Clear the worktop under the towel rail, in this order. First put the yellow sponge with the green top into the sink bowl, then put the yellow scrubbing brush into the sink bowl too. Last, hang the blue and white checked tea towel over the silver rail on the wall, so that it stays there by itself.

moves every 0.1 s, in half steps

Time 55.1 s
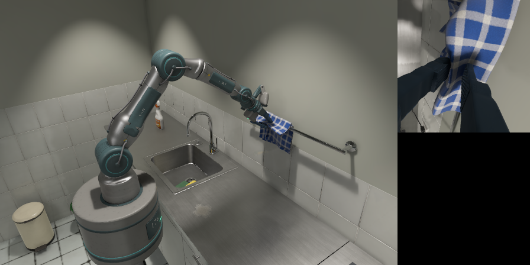C526 R581650568561573532564432534035e467555509

R498496499500500500533
hold
hold
R488496493
R470492484499500502500
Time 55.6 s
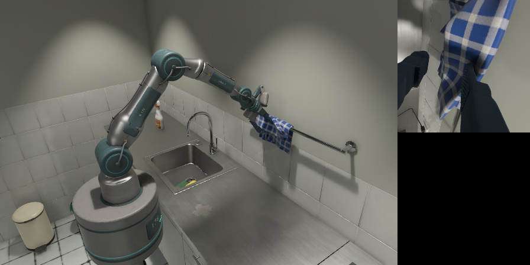C526 R580650568560573532565432534055e467555508

R448484472499500504500
R428478462497500505500
R415478455496500507500
R413478454496500507500
R420480458496500507500
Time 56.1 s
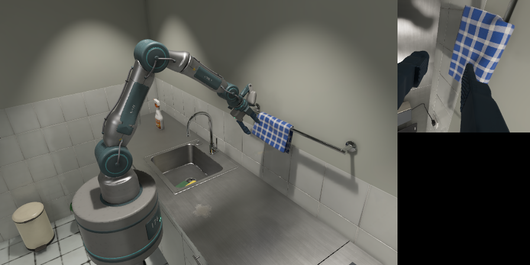C526 R561645558557577530568436536055e454545502

R432484462496500507500
R445486471496500507500
R460490479
R473492485499500504500
hold
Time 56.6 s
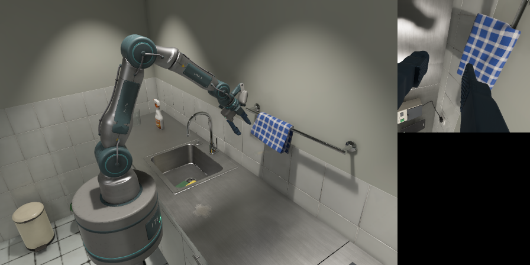C526 R551643552553580529571440537055e445540497

hold
hold
hold
hold
hold
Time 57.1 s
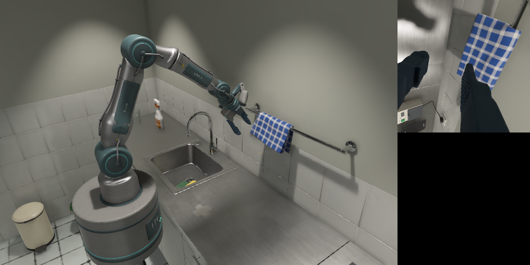C526 R551643552553580528571440537055e445540496

hold
hold
hold
hold
hold
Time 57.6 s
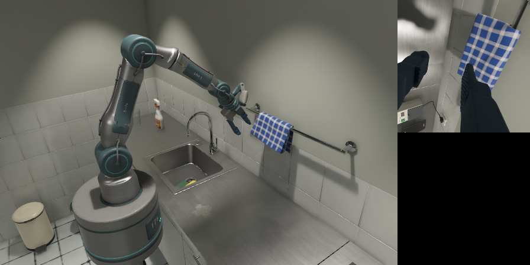C526 R551643552553580528571440537055e445540496

hold
hold
hold
hold
hold
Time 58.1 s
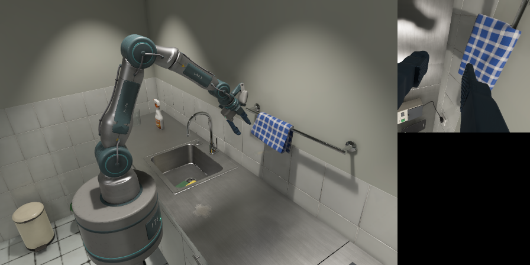C526 R551643552553580528571440537055e445540496

hold
hold
hold
hold
hold
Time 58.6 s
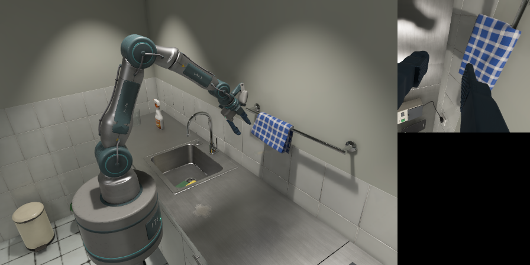C526 R551643552553580528571440537055e445540496

hold
hold
hold
hold
hold
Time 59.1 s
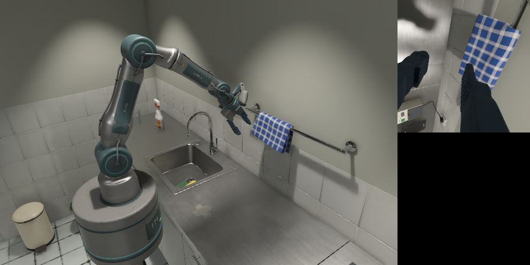C526 R551643552553580528571440537055e445540496

hold
hold
hold
hold
hold
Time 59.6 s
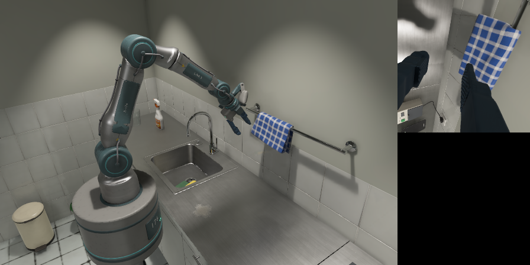C526 R551643552553580528571440537055e445540496

done
